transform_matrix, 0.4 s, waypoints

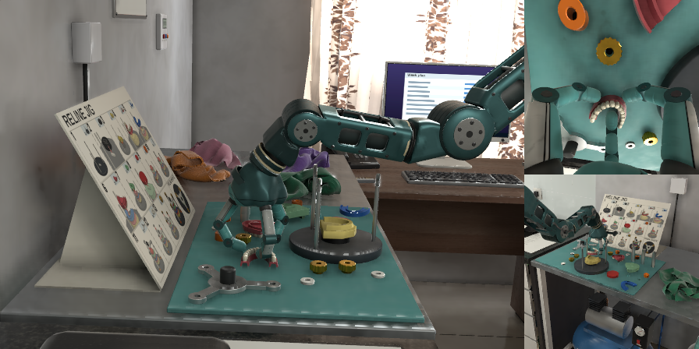R 646 -138 14, 0 0 -100, -87 50 0, 35, tips 0 -26 136, 22 13 136, -23 13 137. Base. Camera 984 862 400, -32 -92 -23, -95 32 3
matrix: -0.499 -0.866 -0.003 0.646 -0.866 0.499 0.005 -0.138 -0.002 0.005 -1.000 0.014; gripper: 0.035; thumb: 0.000 -0.026 0.136; index: 0.022 0.013 0.136; middle: -0.023 0.013 0.137
base: 0.000 0.000 0.000

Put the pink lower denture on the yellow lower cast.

matrix: -0.500 -0.866 0.000 0.646 -0.866 0.500 0.004 -0.138 -0.003 0.002 -1.000 0.006; index: 0.023 0.013 0.136; middle: -0.023 0.013 0.136
